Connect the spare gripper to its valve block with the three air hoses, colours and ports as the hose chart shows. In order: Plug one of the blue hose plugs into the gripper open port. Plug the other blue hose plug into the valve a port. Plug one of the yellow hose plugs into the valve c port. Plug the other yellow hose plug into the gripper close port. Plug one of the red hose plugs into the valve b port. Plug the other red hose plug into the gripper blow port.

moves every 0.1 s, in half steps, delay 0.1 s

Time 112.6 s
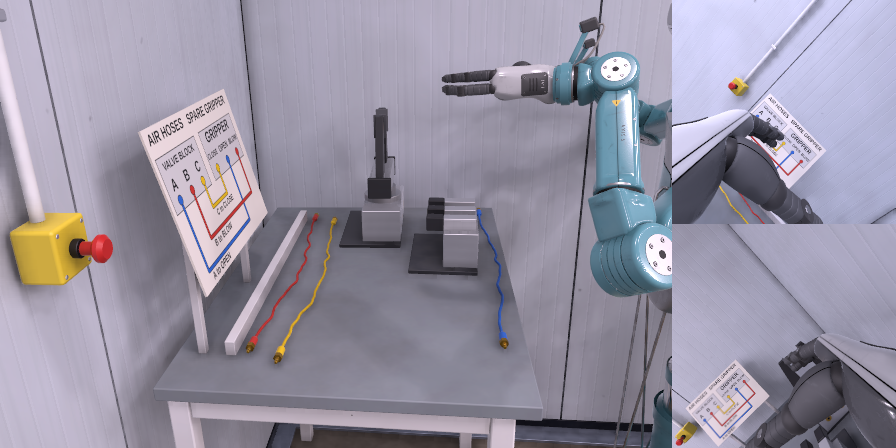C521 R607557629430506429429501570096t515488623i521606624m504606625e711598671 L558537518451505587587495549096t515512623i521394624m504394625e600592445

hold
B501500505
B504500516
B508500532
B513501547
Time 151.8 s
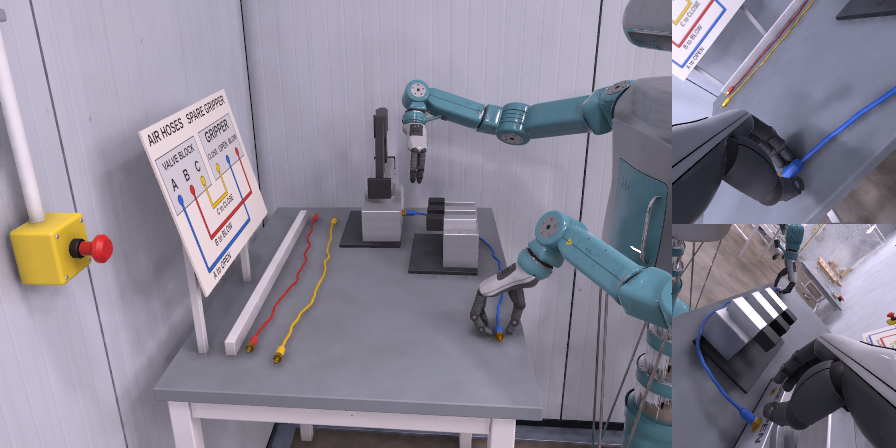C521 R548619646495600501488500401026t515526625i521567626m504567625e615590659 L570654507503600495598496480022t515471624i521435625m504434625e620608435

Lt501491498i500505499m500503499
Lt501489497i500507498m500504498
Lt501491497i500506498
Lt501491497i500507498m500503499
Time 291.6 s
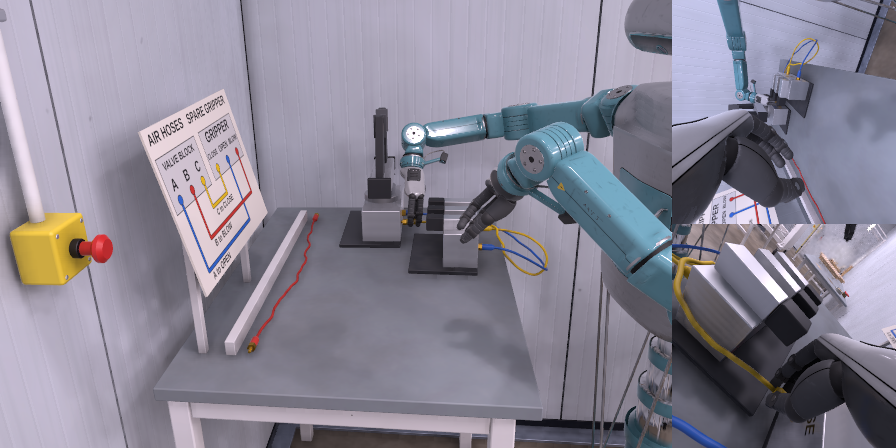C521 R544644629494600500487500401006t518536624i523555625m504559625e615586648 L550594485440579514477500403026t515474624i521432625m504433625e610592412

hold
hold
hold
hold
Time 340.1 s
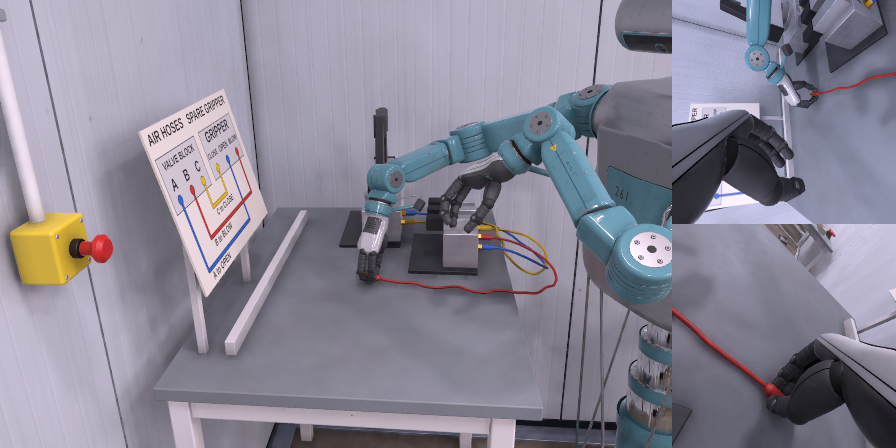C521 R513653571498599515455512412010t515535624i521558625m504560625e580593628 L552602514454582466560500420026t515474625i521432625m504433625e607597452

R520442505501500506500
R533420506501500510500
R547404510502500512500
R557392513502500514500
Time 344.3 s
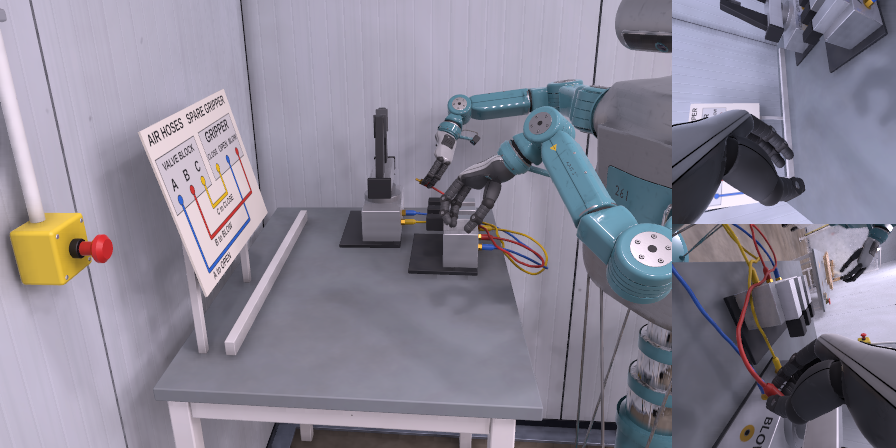C521 R556628658452588506488500401010t516534624i521558625m504559625e647575666 L552602514454582466560500420026t515474625i521432625m504433625e607597452

R482546518496496455500
R480546518495498457500
R476542515498498466500
R474534511499498476500
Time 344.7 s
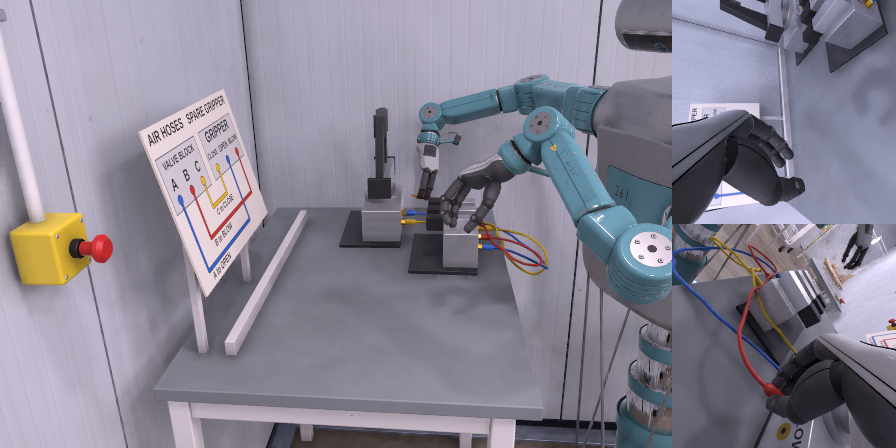C521 R554638661483598501491499400010t516534624i521558625m504559625e625572665 L552602514454582466560500420026t515474625i521432625m504433625e607597452

R479522507
R483512504501500496500
hold
R498502502502500500500
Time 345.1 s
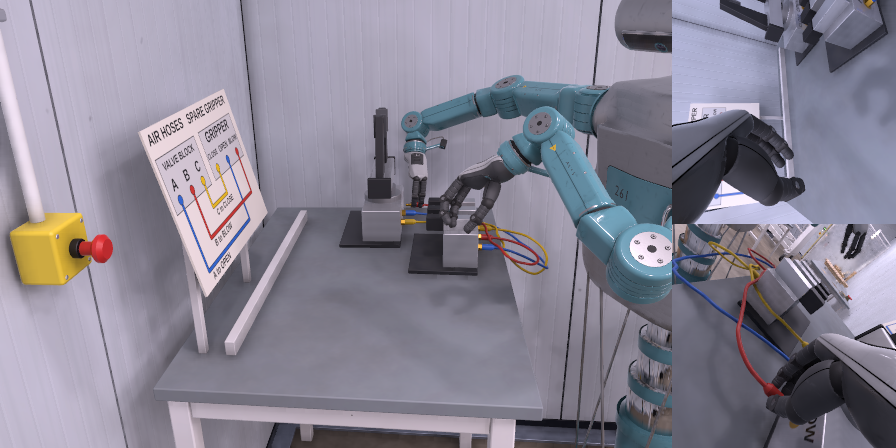C521 R550643663494600500491499400010t516534624i521558625m504559625e611572660 L552602514454582466560500420026t515474625i521432625m504433625e607597452

R500500502
hold
hold
hold
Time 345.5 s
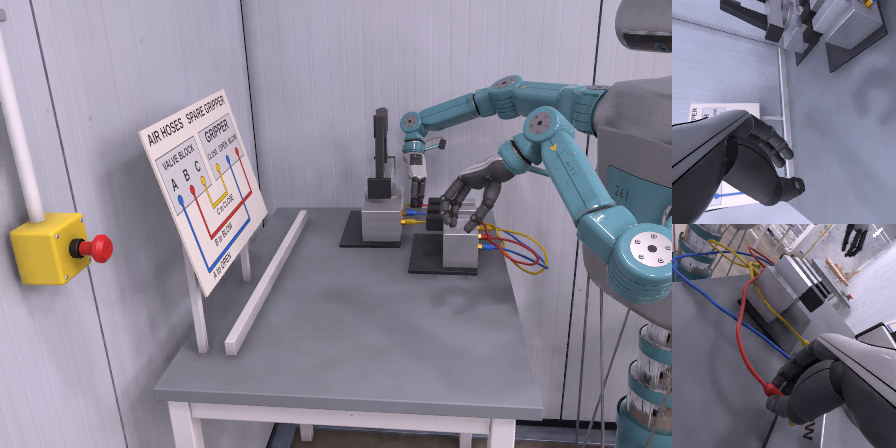C521 R549643663494600501491500400010t516534624i521558625m504559625e611572660 L552602514454582466560500420026t515474625i521432625m504433625e607597452

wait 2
R498500500
R496500499500498500500
R494502501500496502500
R492502503
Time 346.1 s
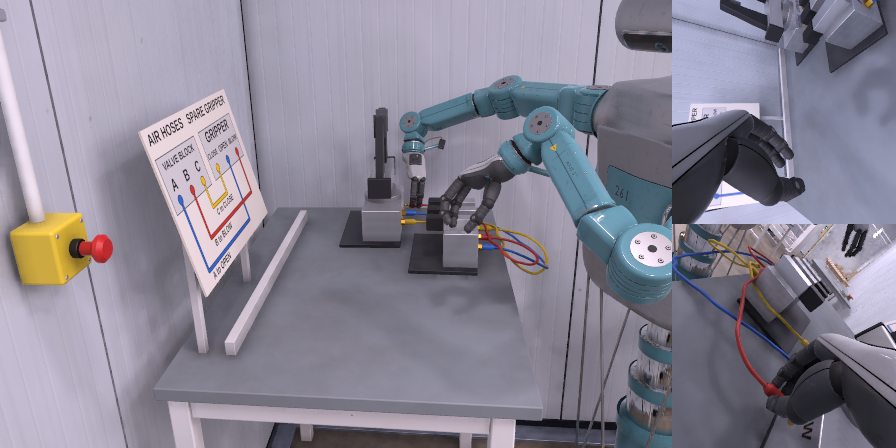C521 R549643663494600501492500400010t516534624i521558625m504559625e610572660 L552602514454582466560500420026t515474625i521432625m504433625e607597452

R492500503
hold
R496500499
Rt501509497
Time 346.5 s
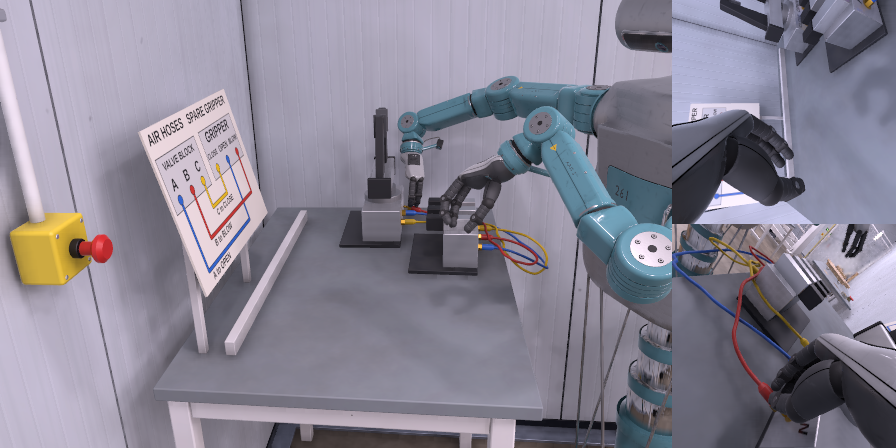C521 R548643663493600501493500400000t515542621i521553623m504556624e608572659 L552602514454582466560500420026t515474625i521432625m504433625e607597452

Rt501506498m500499499
Rt500492504i500505503m500501502
Rt500496503i500502502m500499502
Rt500498503i500500502m500498502
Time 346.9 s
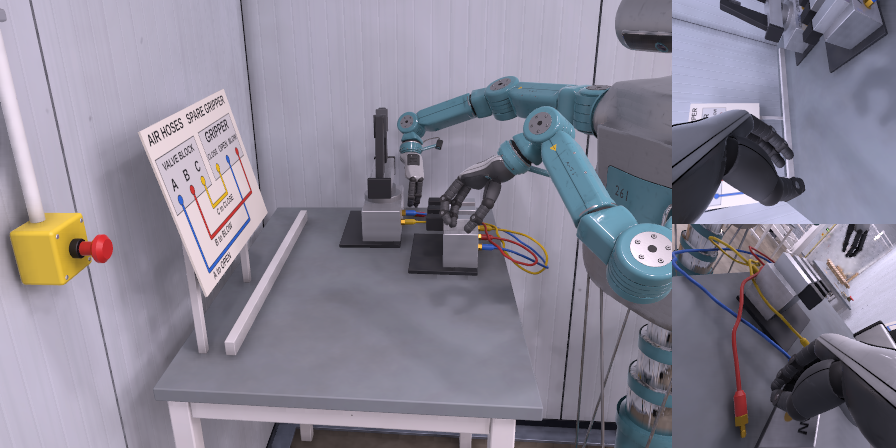C521 R547643663493600501493500400000t515540623i521555625m504556624e608572659 L552602514454582466560500420026t515474625i521432625m504433625e607597452

Rt500503500i500496500m500496500
Rt500496500i500503500m500504500
R500500500500504500500t500490500i500510500m500511500
R502502502500512500500t500486500i500514500m500514500
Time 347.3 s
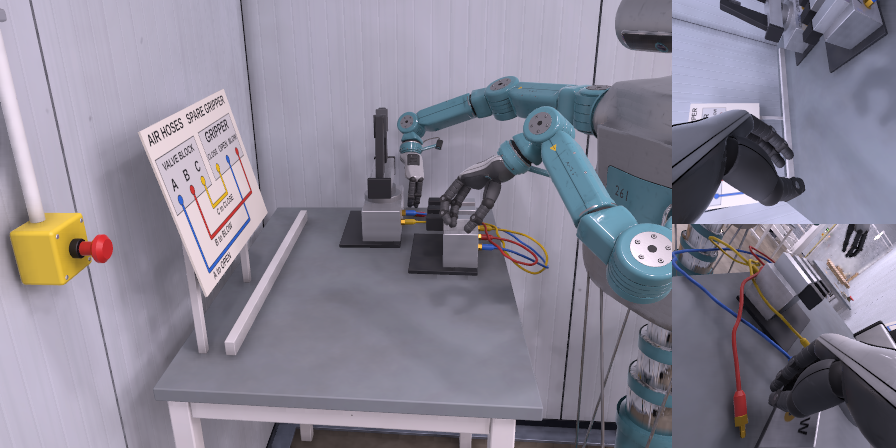C521 R547643663493600501493500400002t515539624i521555625m504555625e608572659 L552602514454582466560500420026t515474625i521432625m504433625e607597452

R506504503500524498500
R507504505500534498500
R509504507500542498500
R509506507502546498500
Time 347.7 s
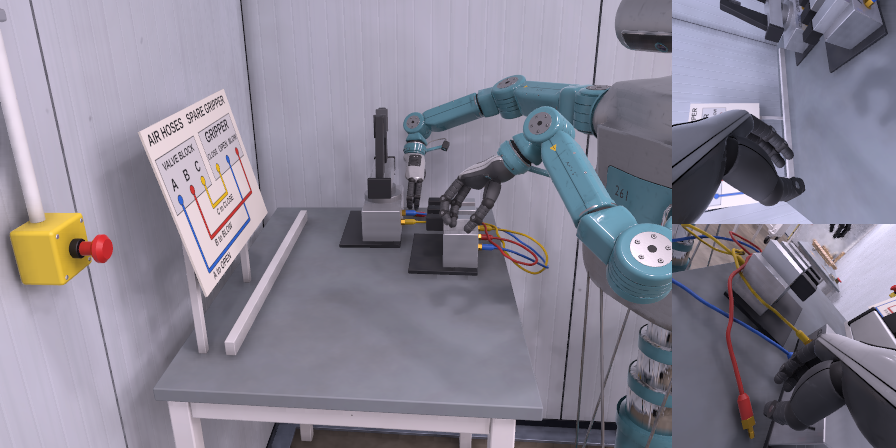C521 R548644664494600502474501403026t515527624i521567625m504567625e613572661 L552602514454582466560500420026t515474625i521432625m504433625e607597452

R509506507502548498500
R509506507500548500500e557502513
R511508507500546500500e553504511
R509510505500544498500e547502508
